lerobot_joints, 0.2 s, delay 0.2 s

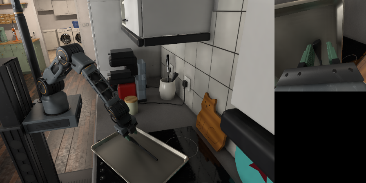R joints 45 46 90 28 49 -8, 466 -313 46, 24 26 -93, 79 50 34, 36. Torso joints 595. Camera 399 -1062 619, 14 90 -41, 98 -18 -6
{"j1.pos": 45.2, "j2.pos": 45.5, "j3.pos": 89.8, "j4.pos": 27.9, "j5.pos": 49.3, "j6.pos": -7.8, "grip.pos": 38, "t1.pos": 594.6}

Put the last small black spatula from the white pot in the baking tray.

{"j1.pos": 43.7, "j2.pos": 40.6, "j3.pos": 90.3, "j4.pos": 32.9, "j5.pos": 51.7, "j6.pos": -2.4, "grip.pos": 64, "t1.pos": 594.6}
